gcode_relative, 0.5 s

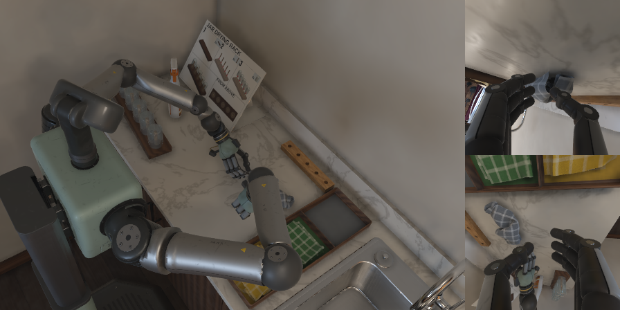R 488 -177 1074, 19 31 -93, -98 1 -20, 28, tips 0 -24 145, 23 22 147, 0 22 146, -23 22 147. L 624 11 958, 21 -71 -67, 90 41 -15, 24, tips 0 22 145, 23 -20 147, 0 -20 146, -23 -20 147. Base. Camera -126 -767 2320, 42 49 -76, 81 -59 8

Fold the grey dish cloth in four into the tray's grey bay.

T1 G91 G1 X0.0 Y0.0 Z0.0 A0.0 B0.0 C0.0 S28.3
T2 G91 G1 X1.0 Y-16.9 Z-14.3 A0.0 B0.0 C0.0 S23.4
